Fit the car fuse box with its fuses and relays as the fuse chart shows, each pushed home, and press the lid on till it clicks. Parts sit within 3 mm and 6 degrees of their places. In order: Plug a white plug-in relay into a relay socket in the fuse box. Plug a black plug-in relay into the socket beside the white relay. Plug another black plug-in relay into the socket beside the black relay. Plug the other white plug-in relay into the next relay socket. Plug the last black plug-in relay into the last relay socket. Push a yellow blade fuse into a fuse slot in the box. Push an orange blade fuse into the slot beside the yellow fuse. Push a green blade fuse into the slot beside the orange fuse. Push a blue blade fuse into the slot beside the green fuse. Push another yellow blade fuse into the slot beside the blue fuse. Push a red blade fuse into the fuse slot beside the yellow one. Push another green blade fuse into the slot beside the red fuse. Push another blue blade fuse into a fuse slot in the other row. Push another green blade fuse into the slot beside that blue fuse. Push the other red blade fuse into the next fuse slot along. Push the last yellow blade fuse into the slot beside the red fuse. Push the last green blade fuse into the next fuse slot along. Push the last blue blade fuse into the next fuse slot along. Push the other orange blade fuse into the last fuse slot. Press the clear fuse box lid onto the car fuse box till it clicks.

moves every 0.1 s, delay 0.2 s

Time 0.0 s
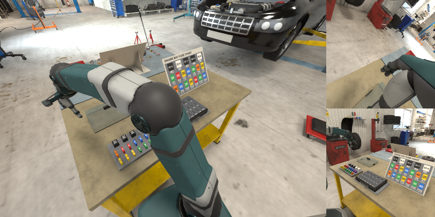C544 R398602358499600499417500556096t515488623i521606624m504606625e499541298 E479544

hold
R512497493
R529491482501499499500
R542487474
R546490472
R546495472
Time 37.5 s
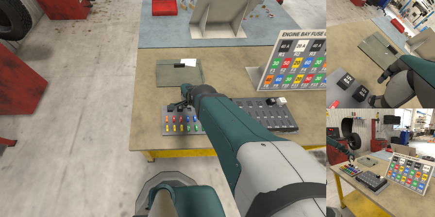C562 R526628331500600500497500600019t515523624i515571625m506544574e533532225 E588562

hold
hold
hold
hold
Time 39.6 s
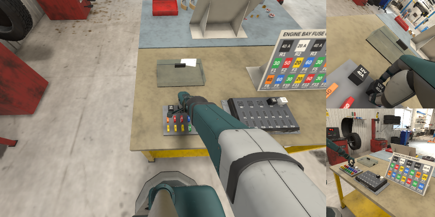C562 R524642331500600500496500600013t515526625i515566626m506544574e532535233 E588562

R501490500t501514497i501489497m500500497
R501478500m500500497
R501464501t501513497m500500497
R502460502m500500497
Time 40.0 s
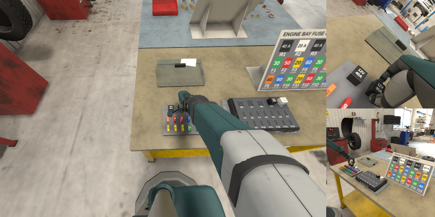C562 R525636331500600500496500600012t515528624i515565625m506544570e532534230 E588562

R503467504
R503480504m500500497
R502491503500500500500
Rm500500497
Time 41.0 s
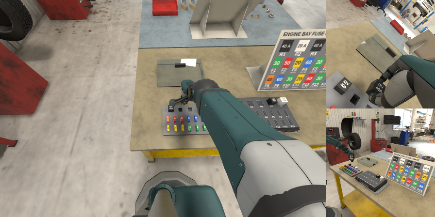C562 R526624333500600500497500600012t515528624i515566625m506545562e532532225 E588562

B524500500
B534500500
B543500500
B551500500
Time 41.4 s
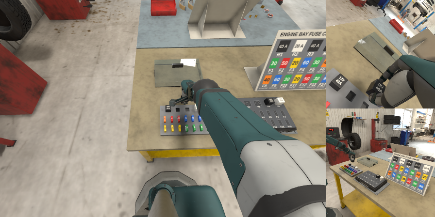C562 R526624333501600500497500600012t515528624i515566625m506545562e535532225 E588562

B557500500
B562500500
B566500500
B569500500
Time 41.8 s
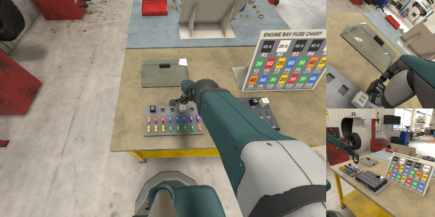C562 R526624333501600500497500600012t515528624i515566625m506545562e533532225 E588562

B570500500
B570500499
B567500499
B564500500
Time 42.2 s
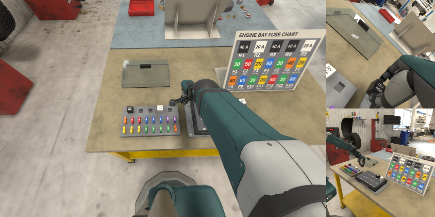C562 R526624333500600500497500600012t515528624i515566625m506545562e532532225 E588562

B558500500
B552500500
B544500500
B536500500
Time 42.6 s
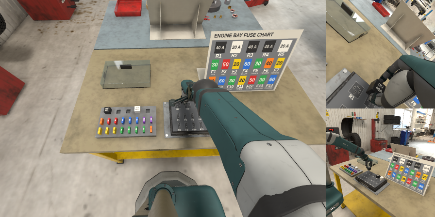C562 R525624333500600500497500600012t515528624i515566625m506545562e535532225 E588562

B526500500
B516500500
hold
hold
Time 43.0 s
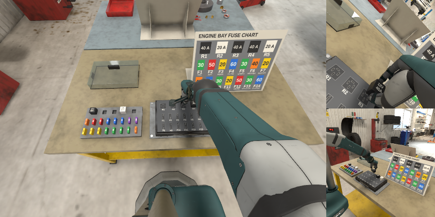C562 R525624333500600500497500600012t515528624i515566625m506545562e533532225 E588562

R499501500 B500500500
R498508500t501516495i503484495
R497515500t501517495i503483495
R497517499
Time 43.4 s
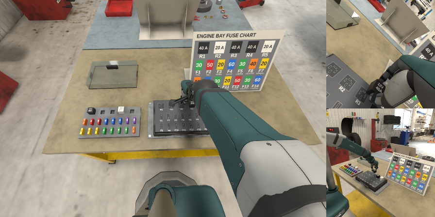C562 R525625333500600500496500600012t515528624i515566625m506545562e532532226 E588562

R498514499
R500509499
hold
hold
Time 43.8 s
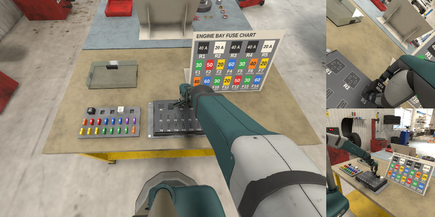C562 R524631333500600500496500600012t515528624i516566625m506545562e532533228 E588562

hold
R499500500500500500500
R499501501
R500505500
R500507500
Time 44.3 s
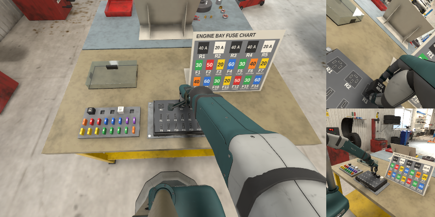C562 R524632333500600500496500600012t515528624i516566625m506545562e532534228 E588562

R500505500
hold
hold
R500509500t503523492i503477492
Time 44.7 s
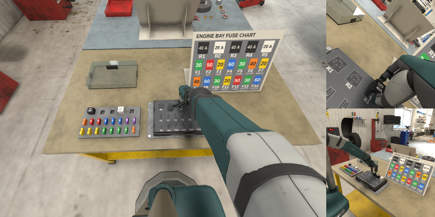C562 R524633333500600500496500600012t515528624i516565625m506545562e532534229 E588562

R500514500t503524492i503476491
R500514500
R500513499
R500510500
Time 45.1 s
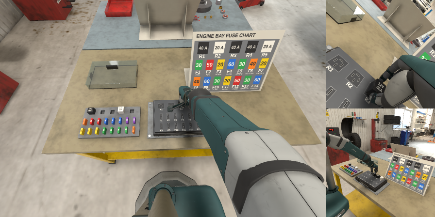C562 R524635333500600501496499600011t515528624i515565625m506545562e532535231 E588562

R500510499
hold
hold
R500507499t501512497i502487497
R500505499t500499500i500499500
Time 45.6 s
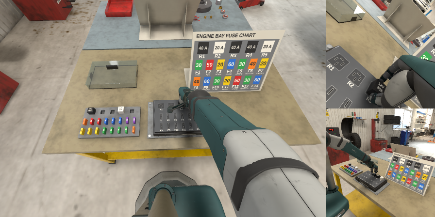C562 R524636333500600501496499600012t515528624i515565625m506545562e532535231 E588562

R500504499t500498500i500502500
R500501499t500496500i500504500
R500490499
R500481499
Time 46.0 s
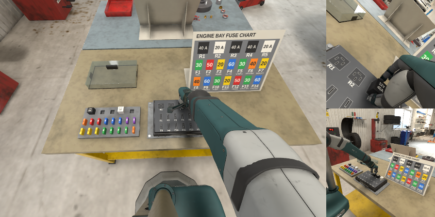C562 R524636333500600500496500600016t515526624i515568625m506545562e532534230 E588562

R502480496i500501500m500499502
R504484495t500499500i500501500m500499507
R503491496i500501500m500498507
Ri500501500m500499507
